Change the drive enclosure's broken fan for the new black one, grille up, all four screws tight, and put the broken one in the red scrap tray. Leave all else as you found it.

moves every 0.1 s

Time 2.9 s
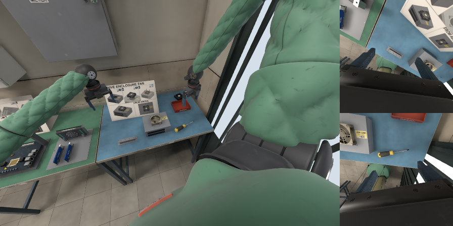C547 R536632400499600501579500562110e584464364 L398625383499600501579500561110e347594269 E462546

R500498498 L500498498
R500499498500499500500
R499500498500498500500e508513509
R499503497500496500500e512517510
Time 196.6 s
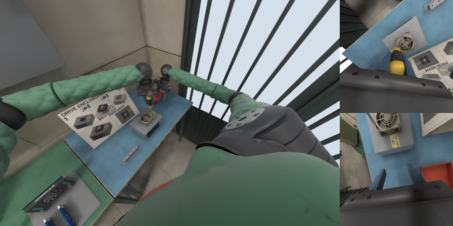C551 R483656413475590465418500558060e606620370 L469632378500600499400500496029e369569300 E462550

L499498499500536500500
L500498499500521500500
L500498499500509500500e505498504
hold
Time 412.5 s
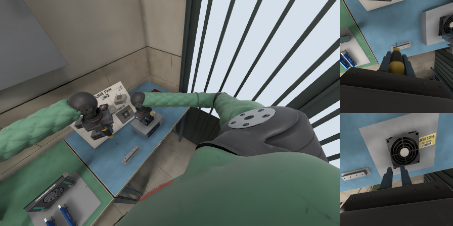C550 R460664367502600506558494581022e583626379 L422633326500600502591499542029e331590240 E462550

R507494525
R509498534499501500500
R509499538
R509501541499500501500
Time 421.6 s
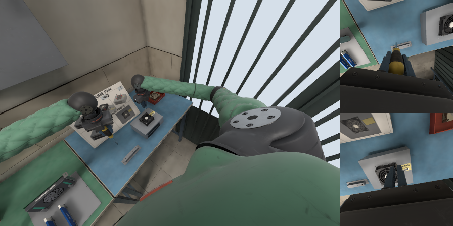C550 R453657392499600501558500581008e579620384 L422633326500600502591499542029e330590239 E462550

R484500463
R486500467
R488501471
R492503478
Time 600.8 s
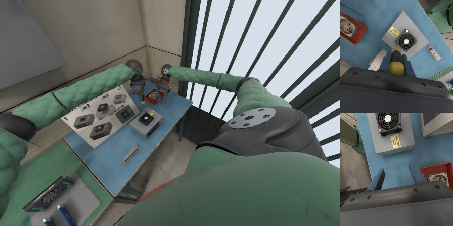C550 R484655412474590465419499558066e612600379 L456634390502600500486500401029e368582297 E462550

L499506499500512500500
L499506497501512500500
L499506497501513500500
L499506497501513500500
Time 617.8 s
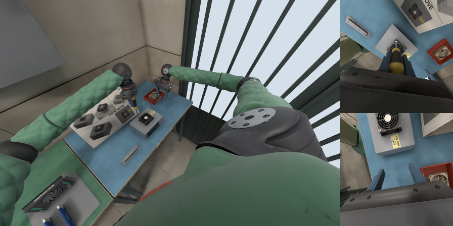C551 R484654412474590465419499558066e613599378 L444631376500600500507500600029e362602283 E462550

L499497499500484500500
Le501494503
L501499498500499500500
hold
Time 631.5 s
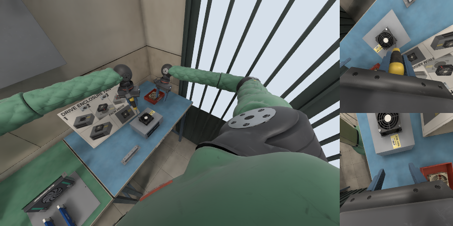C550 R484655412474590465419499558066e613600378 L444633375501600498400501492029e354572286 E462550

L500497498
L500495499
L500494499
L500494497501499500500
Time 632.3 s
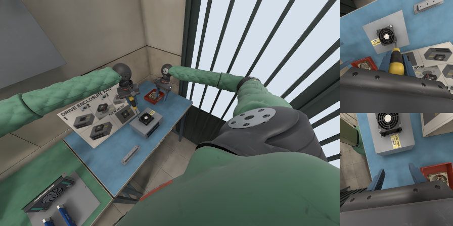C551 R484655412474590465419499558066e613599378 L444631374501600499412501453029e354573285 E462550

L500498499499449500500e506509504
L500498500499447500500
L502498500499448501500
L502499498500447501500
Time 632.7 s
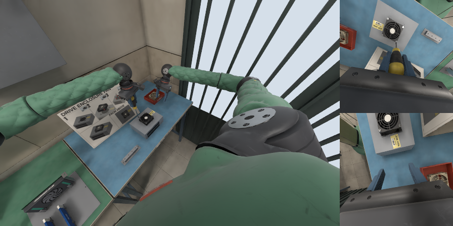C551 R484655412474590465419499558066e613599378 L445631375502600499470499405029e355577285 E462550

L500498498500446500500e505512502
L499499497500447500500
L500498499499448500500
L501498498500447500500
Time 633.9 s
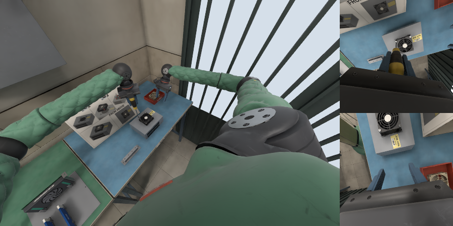C551 R484655412474590465419499558066e613599378 L445631376501600501589499546029e359595283 E462550

L500498498500448500500e510515502
L500499500499447500500
L499498500499447500500
L500499497500449500500e510516502
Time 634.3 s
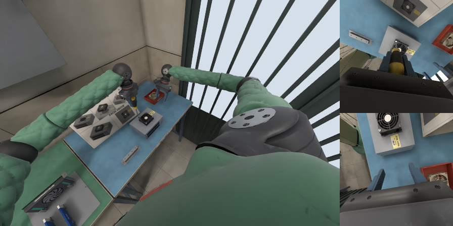C551 R484655412474590465419499558066e613599378 L444631376500600500530500595029e363602283 E462550

L500498498500459501500e501498503
L499498498500470500500e495482506
L499498499500484500500e496483505
hold
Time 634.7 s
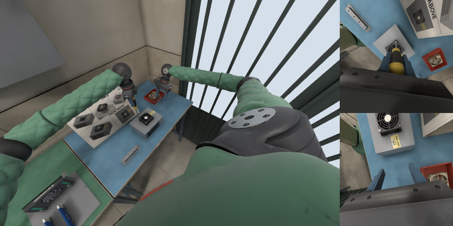C551 R484655412474590465419499558066e613599378 L444631376499600500493500600029e361598283 E462550

L501498498500499500500
hold
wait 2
L500500499
L500502498
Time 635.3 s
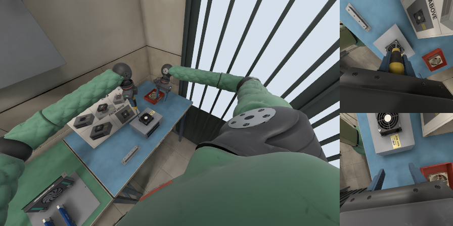C551 R484655412474590465419499558066e613599378 L444631376499600500493500600029e361598283 E462550

L500503498
L500504498
L500504498
hold
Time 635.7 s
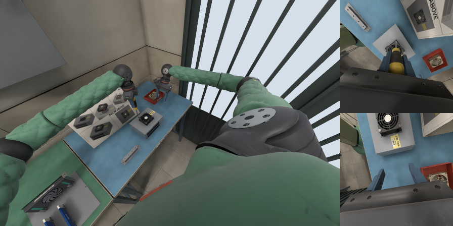C551 R484655412474590465419499558066e613599378 L444633376499600500493500600029e361599283 E462550

hold
L499502499500502499500
L499502499500510499500
L501502499500520500500
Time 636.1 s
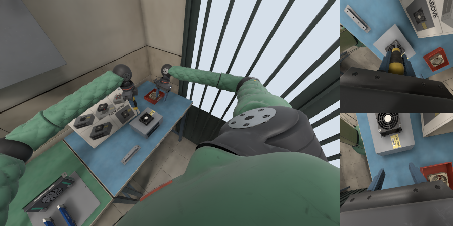C550 R484655412474590465419499558066e612600379 L444633376500600500499500600029e361599283 E462550

L501502498501529500500
L501501498501534500500
L500501498501537499500
L501501499500538500500
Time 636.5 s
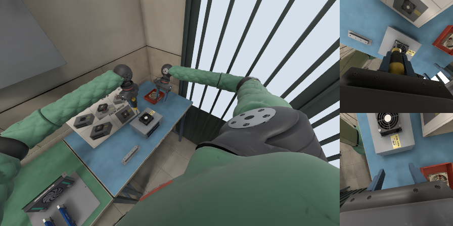C550 R484655412474590465419499558066e612600379 L444633376500600501544499590029e359595284 E462550

L501501499500539500500
L501502497501538500500
L500502497501538499500
L500501498500538499500
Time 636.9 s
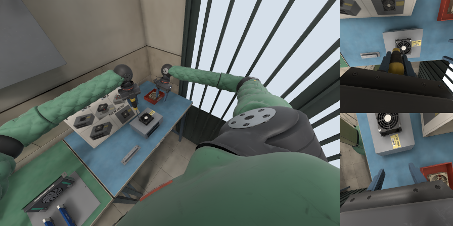C550 R484655412474590465419499558066e612600378 L445633376500600502585499552029e358591284 E462550

L500501498500538499500
L501502498500539500500
L501502498500539500500
L501501498500538500500
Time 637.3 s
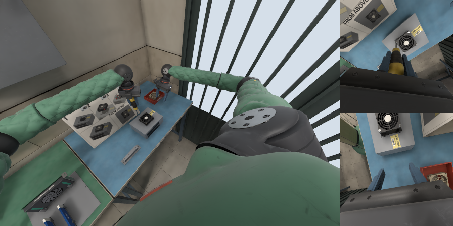C550 R484655412474590465419499558066e613600378 L446633376501600501600499499029e357587285 E462550

L499501497501537499500
L499502496501538499500
L499502498500538499500
L500501498500538500500
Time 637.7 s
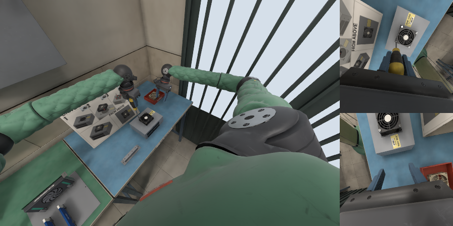C550 R484655412474590465419499558066e613600379 L445633376502600501585499447029e356584285 E462550

L500501498500539500500
L500502498500538500500
L500502498500537500500
L500502497501538500500
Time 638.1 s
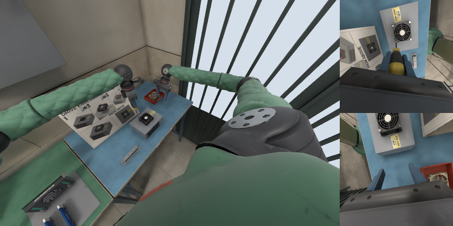C550 R484655412474590465419499558066e613599378 L446633375502600500544499410029e356581286 E462550

L500501497501539500500
L499501497501538500500
L499502498500538500500
L499502499500538500500
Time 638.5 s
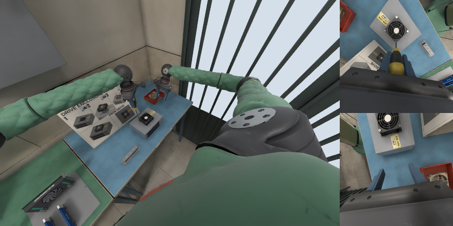C550 R484655412474590465419499558066e613600378 L445633375502600499489500401029e355578286 E462550

L499501499500537500500
L499501498501538500500
L499501498501538500500
L499502498501538500500
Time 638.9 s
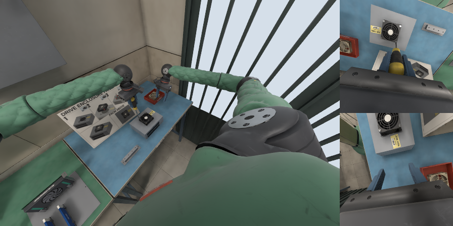C551 R484655412474590465419499558066e612600378 L445633375502600498439500421029e355575286 E462550

L500502498501539500500
L500501498501538500500
L500501498501537500500
L498501498501534499500
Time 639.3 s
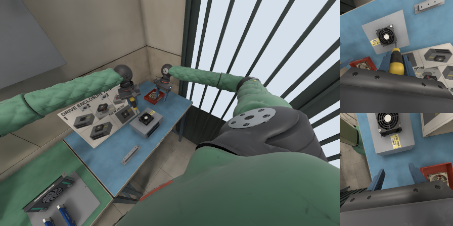C550 R484655412474590465419499558066e613600378 L445633375501600498406500466029e354573286 E462550

L498502500500528499500
L500502499500518500500
hold
hold
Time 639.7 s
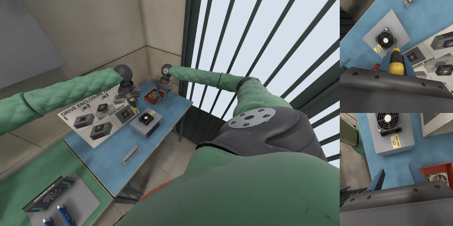C550 R484655412474590465419499558066e613599378 L444633375500600498400500493029e354572287 E462550

hold
hold
L499497498
L500495499
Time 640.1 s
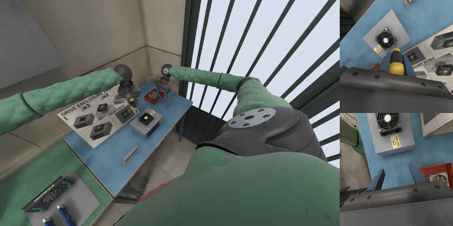C551 R484655412474590465419499558066e613599378 L444633375501600498400500492029e354572286 E462550

L500494499
L500494498501498500500
L500495496501489500500
L500497497500478500500
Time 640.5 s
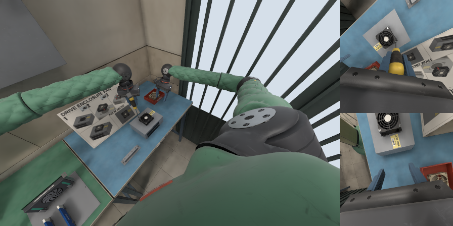C551 R484655412474590465419499558066e613599378 L445631374501600499402501481029e354572286 E462550

L500498499499464500500
L500499499499453500500
L500499498500448500500e505510503
L500498498500447500500
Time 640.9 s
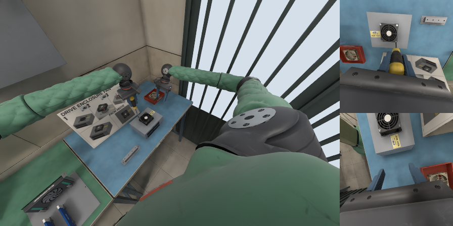C551 R484655412474590465419499558066e613599378 L445631374502600499436500423029e354575285 E462550

L500498497500446500500
L500499498499448500500
L501498499499447500500e507511504
L502498500499448501500
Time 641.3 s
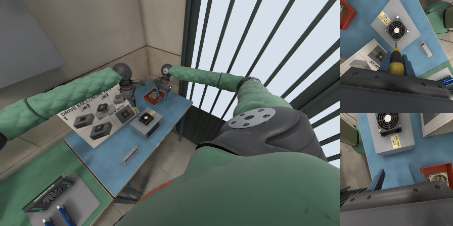C551 R484654412474590465419499558066e613599378 L445631375503600499509499400029e355580285 E462550

L502499498500448501500
L500499498500447500500
L499498498500446500500
L499498500499447500500e507513502
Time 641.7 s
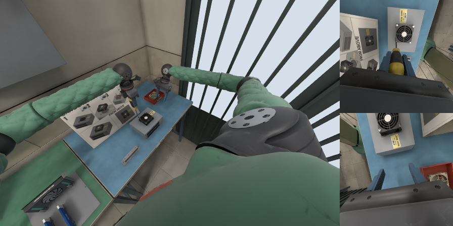C551 R484655412474590465419499558066e613599378 L446631375502600501577499436029e357585284 E462550

L500498498500448500500
L500498498500447500500
L500499498500446500500e508517502
L499499500499448500500
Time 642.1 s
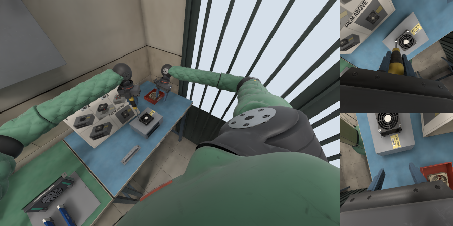C551 R484655412474590465419499558066e613599378 L445631376501600501600499509029e358591284 E462550

L500499500499448500500
L500499498500447500500e509516501
L499498498500448500500
L499498498500448500500
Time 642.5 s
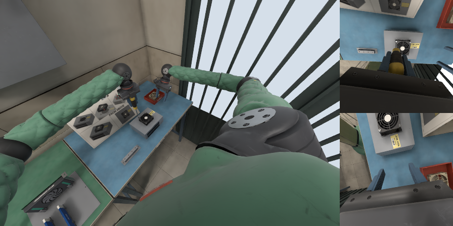C551 R484655412474590465419499558066e613599378 L444631376501600501564499577029e361598283 E462550

L500498498500447500500
L500499497500449500500e511515502
L501499498500457501500e503497504
L499498499500470500500e496481507
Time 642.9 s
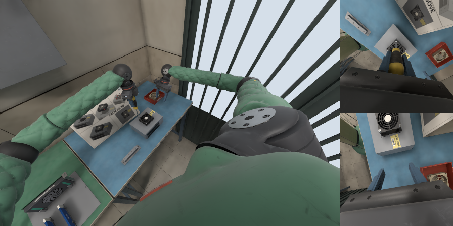C551 R484655412474590465419499558066e613600378 L445632376499600501502499600029e363603282 E462550

L500497499500484500500e496484506
L500498498
hold
hold
hold
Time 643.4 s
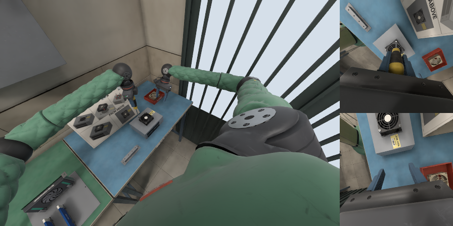C551 R484654412474590465419499558066e613599378 L444631376499600500493500600029e361599283 E462550

L500500498
L500502498
L500504498
L500504499
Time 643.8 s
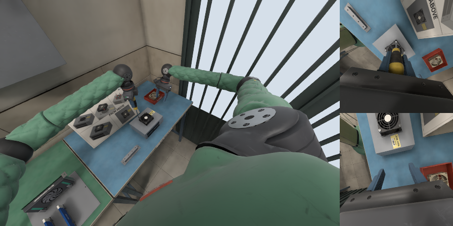C551 R484654412474590465419499558066e613599378 L444633376499600500493499600029e361599283 E462550

L500503498
L500502498
hold
L500502498500501499500
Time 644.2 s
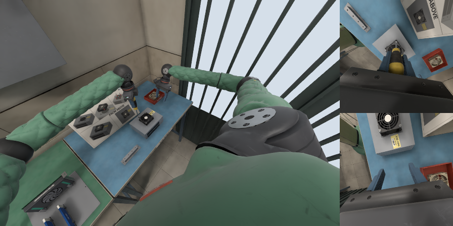C550 R484655412474590465419499558066e612599379 L444633376499600501493499600029e361599283 E462550

L500501499500510499500
L500501499500520499500
L501501499500529500500
L501501499500535500500
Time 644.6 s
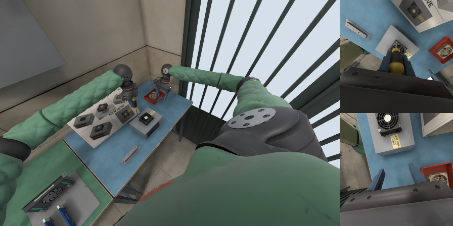C550 R484655412474590465419499558066e613599378 L445633376499600500526500597029e360597283 E462550

L502502499500537500500
L500501497501538499500
L500501497501538499500
L500502498500538499500
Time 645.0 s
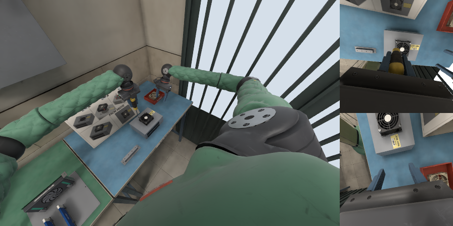C550 R484655412474590465419499558066e613599379 L445633376500600502572499569029e359593284 E462550

L501502498500538500500
L501501498500539500500
L500501498500538499500
L500502498500538499500
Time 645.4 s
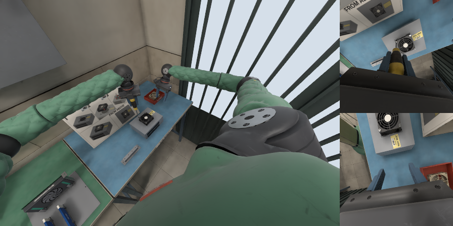C551 R484655412474590465419499558066e612599378 L445633376501600501598499520029e358589284 E462550

L500501498500538499500
L501501498500538500500
L501501498500539500500
L501502498500538500500
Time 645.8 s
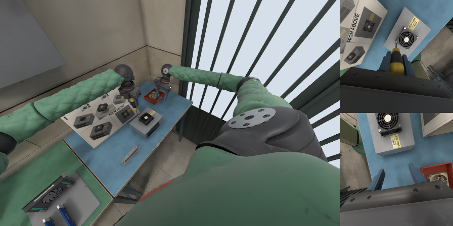C550 R484655412474590465419499558066e613599378 L446633376501600501594499465029e357585285 E462550

L499502498500538499500
L499501496501538499500
L499501496501539499500
L500502498500539500500
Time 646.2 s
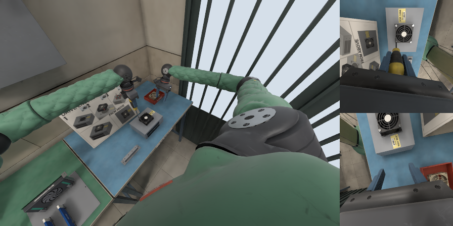C550 R484655412474590465419499558066e613599378 L446633375502600501561499421029e356582285 E462550

L500502498500537500500
L500501498500538500500
L500501498500539500500
L499502498500539500500
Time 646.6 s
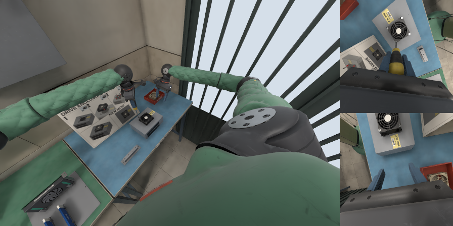C551 R484655412474590465419499558066e613599378 L446633375502600499509499400029e355579286 E462550

L499502497501537500500
L499501497501538500500
L499501499500539500500
L499501499500538500500
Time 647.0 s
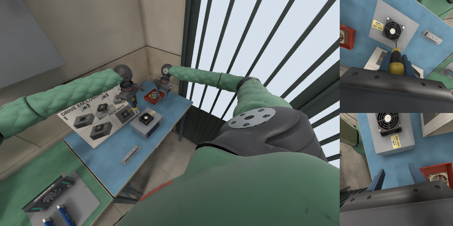C550 R484654412474590465419499558066e613599379 L445633375502600498455499410029e355577286 E462550

L499502498501538500500
L499502498501538500500
L499501498501539500500
L499501498501538500500
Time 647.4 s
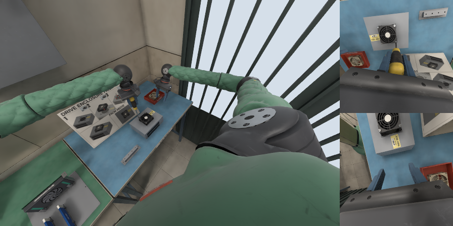C550 R484654412474590465419499558066e613599379 L445633375501600498415500447029e354574286 E462550

L499501498501538500500
L500502500500534500500
L500501500500528500500
L500501498501517500500
